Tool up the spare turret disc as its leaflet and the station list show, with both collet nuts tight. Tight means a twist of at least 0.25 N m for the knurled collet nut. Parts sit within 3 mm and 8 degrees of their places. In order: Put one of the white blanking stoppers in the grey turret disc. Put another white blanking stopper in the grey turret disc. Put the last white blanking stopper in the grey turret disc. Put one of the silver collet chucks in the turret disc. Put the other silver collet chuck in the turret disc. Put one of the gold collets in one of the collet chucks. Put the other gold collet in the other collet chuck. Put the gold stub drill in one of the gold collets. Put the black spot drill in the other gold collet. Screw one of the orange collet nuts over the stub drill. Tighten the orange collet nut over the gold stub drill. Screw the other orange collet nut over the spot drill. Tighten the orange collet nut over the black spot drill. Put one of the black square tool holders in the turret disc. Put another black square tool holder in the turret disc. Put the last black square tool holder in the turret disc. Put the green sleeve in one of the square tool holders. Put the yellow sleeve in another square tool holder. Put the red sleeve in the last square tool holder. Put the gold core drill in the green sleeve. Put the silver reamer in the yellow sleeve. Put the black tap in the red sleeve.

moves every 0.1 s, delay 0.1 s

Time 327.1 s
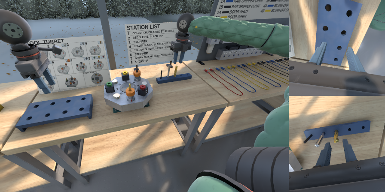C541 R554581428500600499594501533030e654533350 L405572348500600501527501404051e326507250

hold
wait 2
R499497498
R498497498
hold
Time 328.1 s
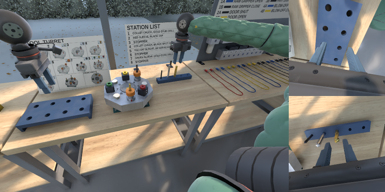C541 R553581428500600500594500534030e654533350 L405572348500600501527501404051e326507250

R499525499
R499533499
R500532499
R500526499
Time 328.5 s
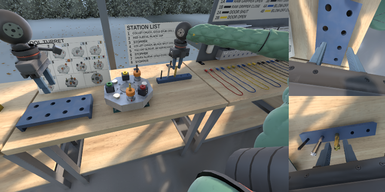C541 R553592428500600499594500534030e654536350 L405572348500600501527501404051e326507250

R500515499e495499505
R500505498e496498504
hold
hold
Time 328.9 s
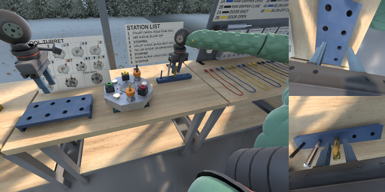C541 R553598427500600500594500534030e654537350 L405572348500600501527501404051e326507250

hold
R499499499500500500470
hold
hold
hold
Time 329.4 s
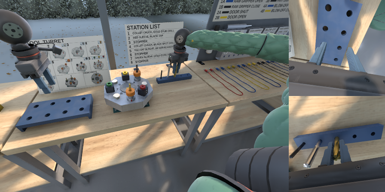C541 R553598427500600500594500534014e654537350 L405572348500600501527501404051e326507250

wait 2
R500484499
R499468499
R497452497
R494445495e492482505
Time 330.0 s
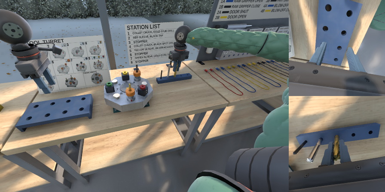C541 R553593427500600500594501534013e654536350 L405572348500600500527500404051e326507249

R487441492
R480443488
R472450483
R465455479
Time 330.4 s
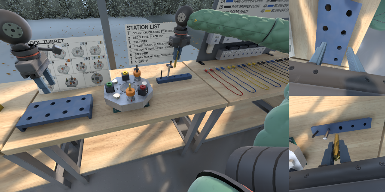C541 R549571425500600500594500534013e651529351 L405572348500600501527501404051e326507250

R458463476e475476517
R454470474e472475518
R452477472e470478519
R450483470e468480520
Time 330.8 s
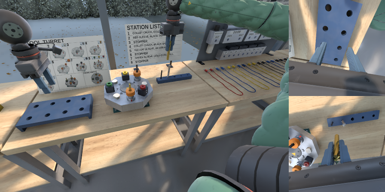C541 R533556416500600500594500533013e643520357 L406572348500600500527500404051e326507250

R449489470e466481520
R449493470e464482520
R448496469e462483520
R448499469e460484520
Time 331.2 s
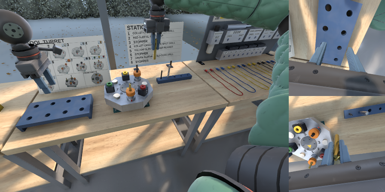C541 R513552404500600500594500533013e631512363 L406572348500600500527500404051e326507250

R449502470e458485520
R449505470e456487520
R449508470e454489519
R450511471e452491518
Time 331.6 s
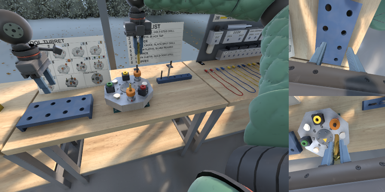C541 R492553392500600500594500533013e616505370 L406572348500600501527501404051e326507250

R451513471e451493518
R451515471e449494517
R455517474e452497515
R460520476e454501514
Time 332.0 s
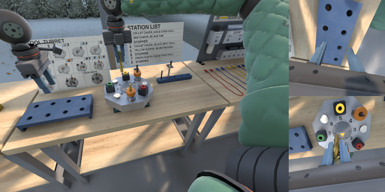C541 R472559380500600500594500533013e598501376 L406572348500600501527501404051e327507250

R472518483
R484515489
R494509495
R499502498
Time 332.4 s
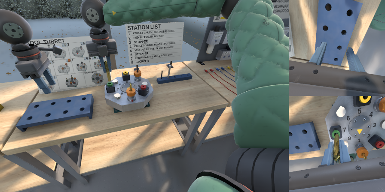C541 R459567373500600500594500534013e585501380 L406572348500600501527501404051e327507250

hold
hold
hold
hold
R502499500
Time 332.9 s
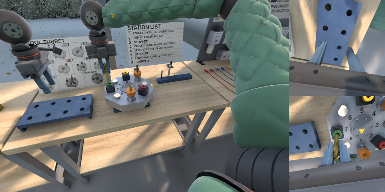C541 R458568373500600500594500534013e584501380 L406572348500600501527501404051e327507250

R503499500
hold
hold
hold
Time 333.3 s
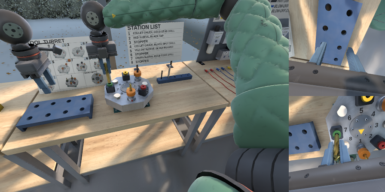C541 R459568373500600500594500534013e585502380 L406572348500600501527501404051e327507250

hold
R501499500
R501500499
R501502499
R501503499
R501504499
R501504499
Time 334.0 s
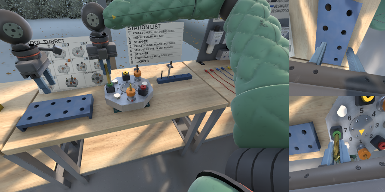C541 R459569373500600500594500534013e585502381 L406572348500600501527501404051e327507250

R501505499
R501504499
R501504499
R501504499
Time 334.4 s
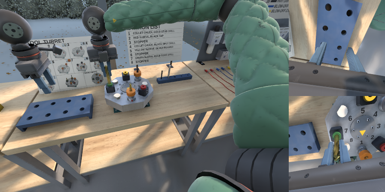C541 R459572373500600500594500534013e584503381 L406572348500600501527501404051e327507250

R501504500
R501504500
R501504499e495503502
R501504499
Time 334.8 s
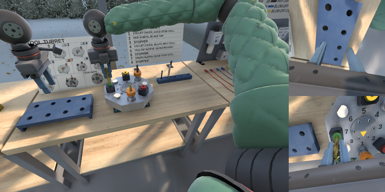C541 R459574373500600500594500534013e584505382 L406572348500600501527501404051e327507250

R501503499
R501504499
R501504499
R501504499
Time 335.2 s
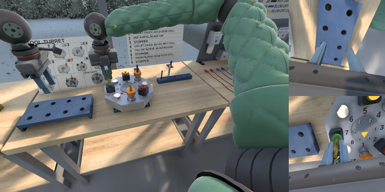C541 R459576373500600500594500534013e584505382 L406572348500600501527501404051e327507250

R501504499
R501504499
R501504499
R501504499
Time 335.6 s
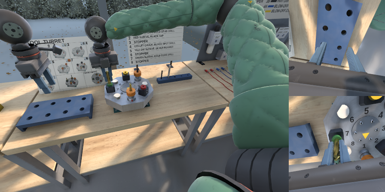C541 R459578373500600500594500534013e584506382 L406572348500600501527501404051e327507250

hold
hold
R501500500500500500510
R501499500
hold
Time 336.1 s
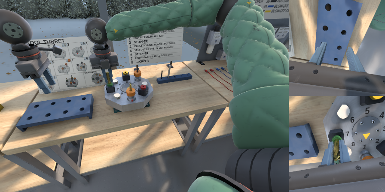C541 R459579373500600500594500534013e584507383 L406572348500600501527501404051e327507250

R501496499
R501487499
R501475499e497491497
R501465499e498486495
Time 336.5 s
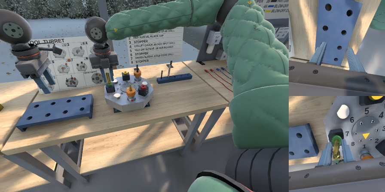C541 R459578373500600500594500534023e584506382 L406572348500600501527501404051e327507250

R503460500500500500505e500486494
R515464507
R528471516
R541482524e536507493
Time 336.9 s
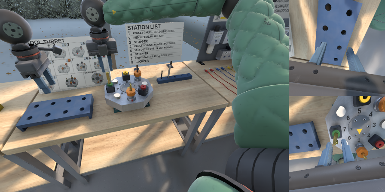C541 R461564374500600500594500534028e587500379 L406572348500600501527501404051e327507250

R546492527e539511492
R549499529e542515491
R548503528e538520492
R547504527e536519491
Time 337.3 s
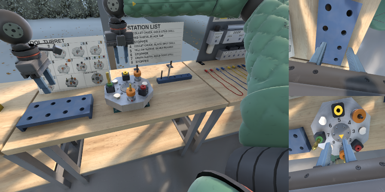C541 R478560385499600500594501534028e604503375 L406572348500600501527501404051e326507250

R547505527e535519490
R547506527e533519489
R547508527e531519489
R546509527e529519489
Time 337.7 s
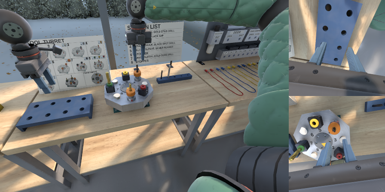C541 R497562397500600499594501534028e621511370 L406572348500600501527501404051e326507250

R546510527e527519489
R545511526501500499500e524518489
R546511527e524519488
R545512527e522517488
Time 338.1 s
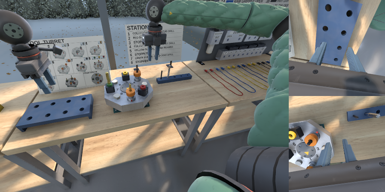C541 R516567408500600500594500534028e634519363 L406572348500600501527501404051e326507250

R545514526e519517489
R540514523e517515490
R537515521e513514492
R526514515e507509496
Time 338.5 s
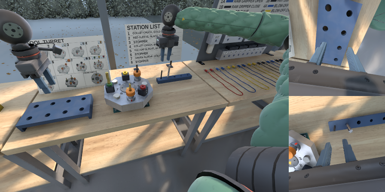C541 R534573420500600500594500534028e644526357 L406572348500600501527501404051e326507250

R516512510
R506506503
R502501500
hold
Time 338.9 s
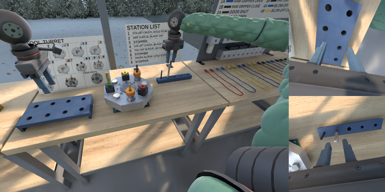C541 R542578424500600500594500534028e647529355 L405572348500600501527501404051e326507250

hold
R499498498
hold
R498498498
R498498498
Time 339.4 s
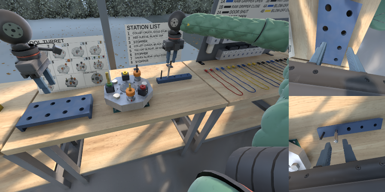C541 R542578424500600500594500534028e648529355 L406572348500600501527501404051e326507250

R498498498
R499498498
hold
hold
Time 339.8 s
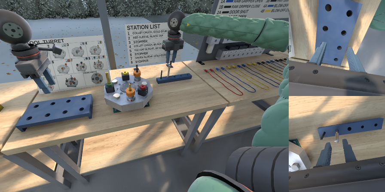C541 R541578424500600500594500534028e647529355 L406572348500600501527501404051e326507250

R500504499
R499512499
R499525498
R500534498
R500535499
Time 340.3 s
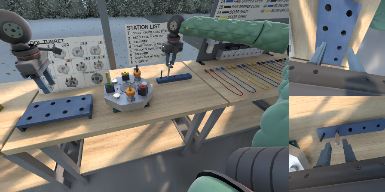C541 R541584424500600500594500534028e648531355 L406572348500600501527501404051e326507250

R500528499e496505505
R499516499
hold
hold
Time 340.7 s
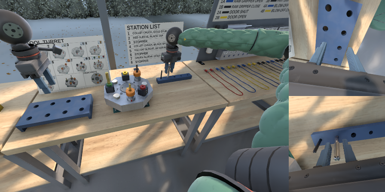C541 R541596424500600500594500534028e648534356 L406572348500600501527501404051e326507250

R500498498500500500472
R500499499
R500499499
hold
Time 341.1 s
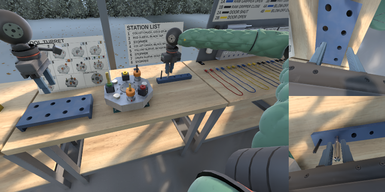C541 R541596424500600500594500534012e648534356 L406572348500600501527501404051e326507250

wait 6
R500498499
hold
hold
R500484499
R499468499
R494453497
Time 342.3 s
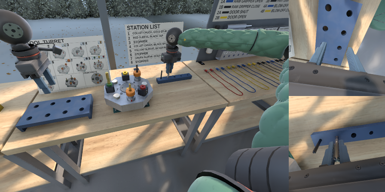C541 R541595424500600500594500534011e648534356 L406572348500600501527501404051e326507250

R486447494e487481508
R474449490e480477513
R464454487e474476517
R456464484e469478520
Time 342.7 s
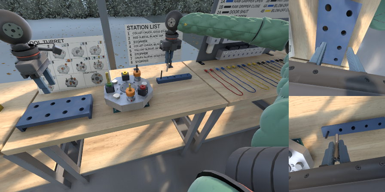C541 R536576422500600500594500534011e644527357 L405572348500600501527501404051e326507250

R451469482e464478522
R449477482e462479522
R446480481e459479522
R446486480e457481522
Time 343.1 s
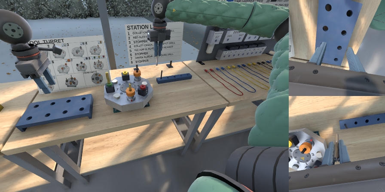C541 R517563416501600500594499534011e632518364 L406572348500600500527500404051e326507250

R445490480e457484521
R444494480e453487522
R444498480e451489521
R449504481e454491518
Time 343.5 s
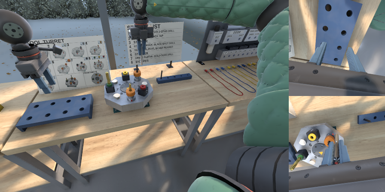C541 R495560408501600500594499534011e616510372 L406572348500600501527501404051e326507250

R453509482e457494516
R466512487e467500513
R480513492e478504510
R493508497500500501500
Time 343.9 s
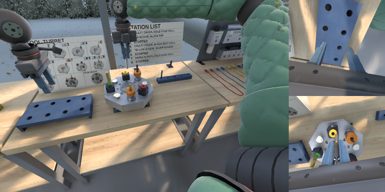C541 R477563401501600500594499534011e601506377 L406572348500600501527501404051e327507250

hold
R501499499
hold
hold
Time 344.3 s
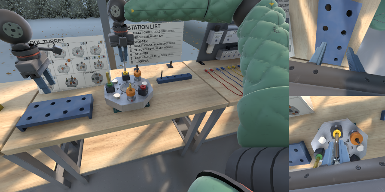C541 R474566401500600500594500534011e599507378 L406572348500600501527501404051e326507250

hold
R501498500
hold
hold
hold
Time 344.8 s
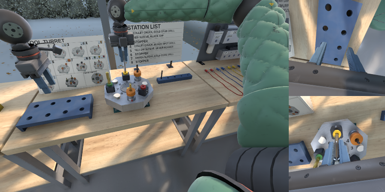C541 R475566401500600500594500534011e599507378 L406572348500600501527501404051e326507250

hold
R500500499
R501501498
R501502498
R501503499
R500504499
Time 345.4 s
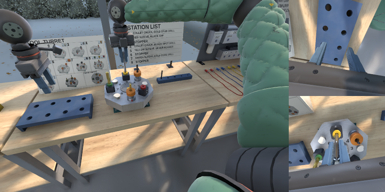C541 R475567401500600500594500534011e600508378 L406572348500600501527501404051e327507250

R500504499
R500504499
R500504499
R501504499
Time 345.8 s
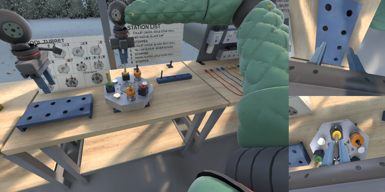C541 R475569401500600500594500534011e599509379 L406572348500600501527501404051e327507250

R501504498
R501504499
R500504499
R500504499
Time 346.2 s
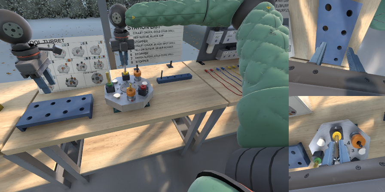C541 R475571401500600500594500534011e600510379 L406572348500600501527501404051e326507250

R500504499
R501504499
R501504499
R500504499
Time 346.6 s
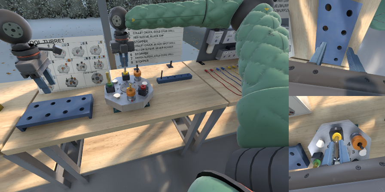C541 R475574401500600500594500534011e599511379 L406572348500600501527501404051e327507250

R500504499
R500503499
R501503499e494501502
R501503499
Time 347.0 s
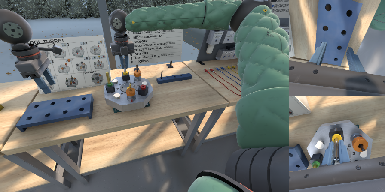C541 R475576401500600500594500534011e599512380 L406572348500600501527501404051e326507250

R500503499
R500502499
hold
hold
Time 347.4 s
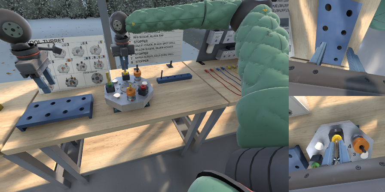C541 R475577401500600500594500534011e599512380 L406572348500600501527501404051e326507250

R501500499500500500510
R501499499
hold
R500495499
R500485498
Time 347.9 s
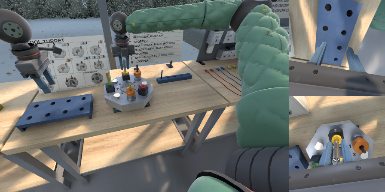C541 R475578401500600500594500534021e599512380 L406572348500600501527501404051e327507250

R500474499
R500464499
R503460500500500500503e496486497
R516466504e508490494
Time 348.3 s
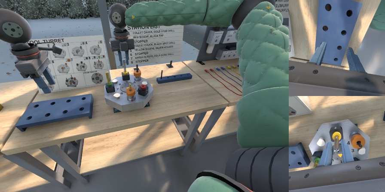C541 R475569401500600500594500534021e599509379 L406572348500600501527501404051e327507250

R532477510e521500492
R545494515e532510490
R549506516
R550514516
